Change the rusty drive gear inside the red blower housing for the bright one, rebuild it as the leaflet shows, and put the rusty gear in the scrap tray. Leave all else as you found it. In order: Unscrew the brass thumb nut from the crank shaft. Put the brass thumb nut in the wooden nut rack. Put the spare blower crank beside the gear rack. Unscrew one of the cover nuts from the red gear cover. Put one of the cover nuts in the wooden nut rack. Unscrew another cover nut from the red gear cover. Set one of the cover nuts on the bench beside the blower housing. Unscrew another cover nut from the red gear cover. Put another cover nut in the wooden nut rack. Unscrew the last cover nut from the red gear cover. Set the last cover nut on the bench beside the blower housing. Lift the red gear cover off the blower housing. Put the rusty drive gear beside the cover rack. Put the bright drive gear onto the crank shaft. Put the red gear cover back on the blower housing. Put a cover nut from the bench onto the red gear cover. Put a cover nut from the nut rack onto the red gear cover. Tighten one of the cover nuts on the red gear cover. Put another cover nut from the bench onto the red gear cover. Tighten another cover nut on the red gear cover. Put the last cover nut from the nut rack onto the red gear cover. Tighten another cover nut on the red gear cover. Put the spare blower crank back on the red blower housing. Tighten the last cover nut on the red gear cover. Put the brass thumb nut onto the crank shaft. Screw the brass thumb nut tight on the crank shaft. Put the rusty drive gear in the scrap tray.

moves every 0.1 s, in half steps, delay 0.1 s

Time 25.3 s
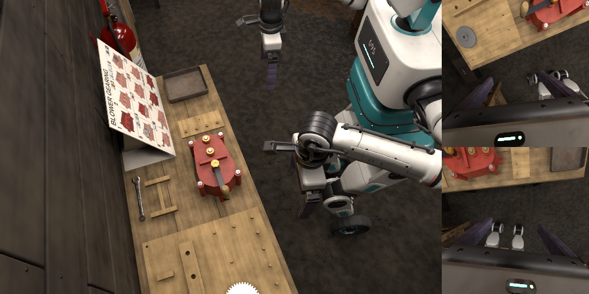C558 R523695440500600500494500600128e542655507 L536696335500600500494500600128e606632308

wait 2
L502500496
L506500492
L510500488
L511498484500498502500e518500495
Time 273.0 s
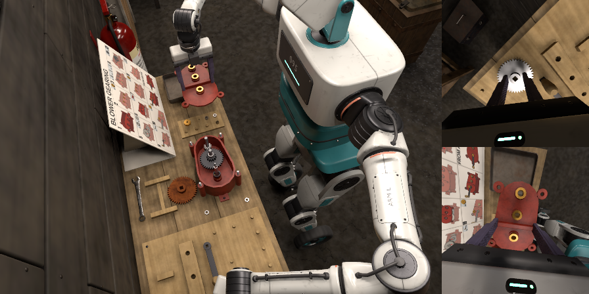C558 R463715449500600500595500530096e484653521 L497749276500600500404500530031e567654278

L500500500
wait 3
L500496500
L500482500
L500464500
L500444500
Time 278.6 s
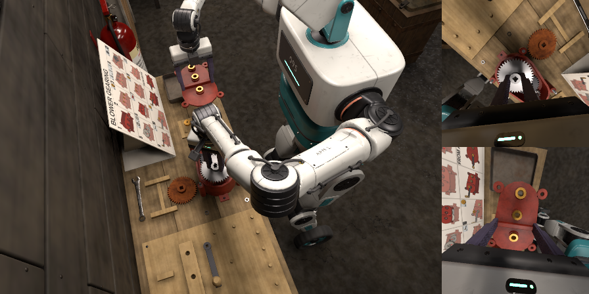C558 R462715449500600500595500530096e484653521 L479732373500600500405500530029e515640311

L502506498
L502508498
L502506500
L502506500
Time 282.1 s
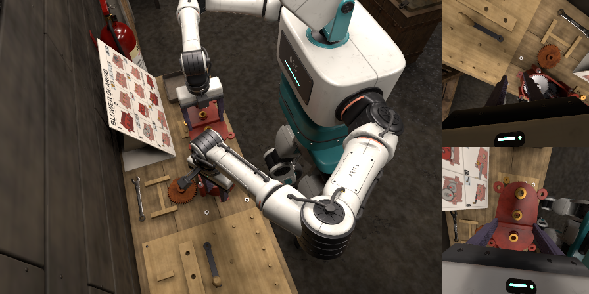C558 R472716403500600501595499530096e466651480 L481720342500600501422500563044e534638293

R519492408e502494411 L511500398498534500500
R518498414e506502414 L508498412498530500500
R515510434e508504434 L507500428498526500500
R507522465e505512464 L506500446498520500500
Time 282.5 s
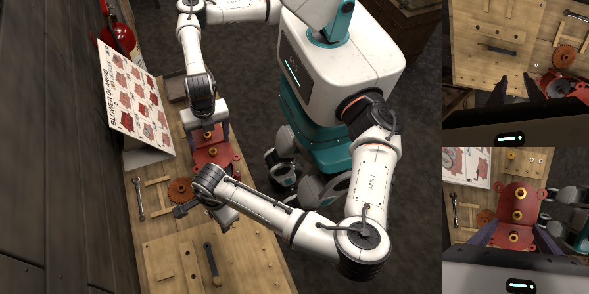C558 R476717384500600500595500530096e466651460 L483720321500600501440500580044e547642285

R500524492e501512492 L505500464500512500500
R500510502e500504502
Re500502502 L503498496498502500500
L500496500
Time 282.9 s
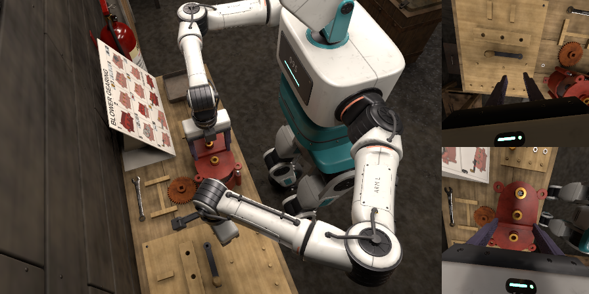C558 R476722381500600500595500530096e467654456 L484720315500600501446499584044e552644283

hold
hold
hold
R500490502
hold
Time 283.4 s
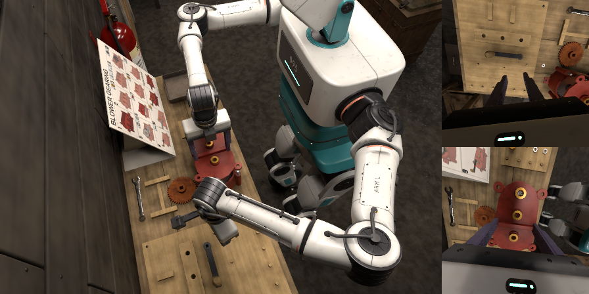C558 R476722381500600500595500530096e467654456 L484720314500600500447500585044e551643283

hold
hold
R500494500
R500498500
R500500500
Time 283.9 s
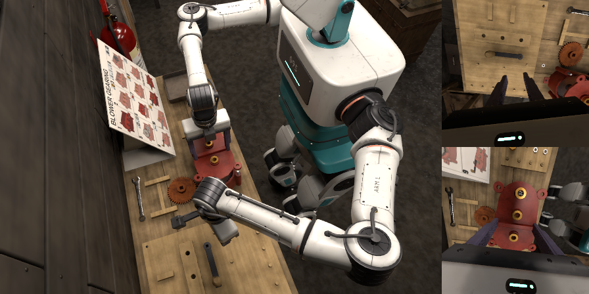C558 R476722381500600500595500530096e467654456 L484720315500600500447500585044e551643283

R502502500
R502502500
R502502500
R500502500
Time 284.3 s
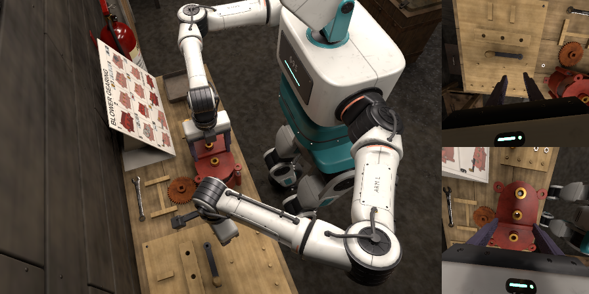C558 R476724381500600500595500530096e467655456 L484720315500600500447500585044e551643283

R500502500
R502502500
R502502500
R502502502
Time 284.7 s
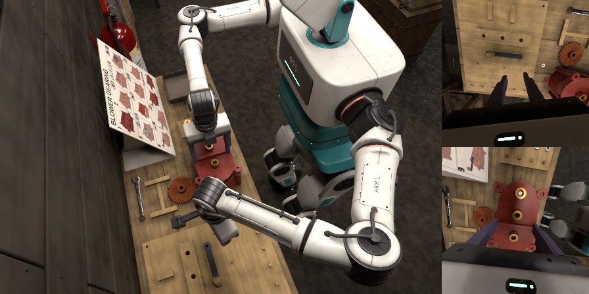C558 R476727381500600500595500530096e467656456 L484720315500600500447500585044e551643283

R500502500
R500502500
R500502500
R502502500
